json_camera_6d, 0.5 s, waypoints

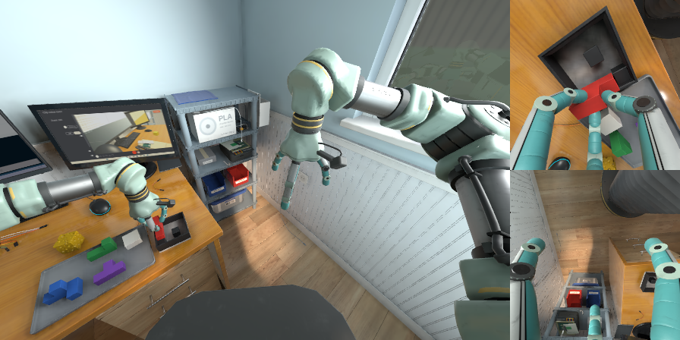R 104 32 442, 0 79 61, -100 4 -5, 142, tips 0 -82 147, 71 41 147, -71 41 147. L -361 196 619, -2 78 62, 50 55 -67, 24, tips 0 19 146, 18 -10 146, -18 -11 146. Base. Camera 612, 0 -79 -62
{"right": {"position": [0.104, 0.032, 0.442], "rotation": [0.063, 0.613, -0.788, -0.998, 0.038, -0.050], "gripper": 0.142, "thumb": [0.000, -0.082, 0.147], "index": [0.071, 0.041, 0.147], "middle": [-0.071, 0.041, 0.147]}, "left": {"position": [-0.361, 0.196, 0.619], "rotation": [0.867, -0.298, 0.400, 0.498, 0.549, -0.671], "gripper": 0.024, "thumb": [0.000, 0.019, 0.146], "index": [0.018, -0.010, 0.146], "middle": [-0.018, -0.011, 0.146]}, "base": [0.000, 0.000, 0.000]}

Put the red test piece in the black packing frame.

{"right": {"position": [0.104, 0.032, 0.441], "rotation": [0.063, 0.614, -0.787, -0.998, 0.037, -0.051], "gripper": 0.142, "thumb": [0.000, -0.082, 0.147], "index": [0.071, 0.041, 0.147], "middle": [-0.071, 0.041, 0.147]}, "left": {"position": [-0.362, 0.208, 0.628], "rotation": [0.867, -0.299, 0.399, 0.498, 0.548, -0.672], "gripper": 0.009, "thumb": [0.000, 0.011, 0.143], "index": [0.007, -0.005, 0.141], "middle": [-0.006, -0.005, 0.141]}, "base": [0.000, 0.000, 0.000]}
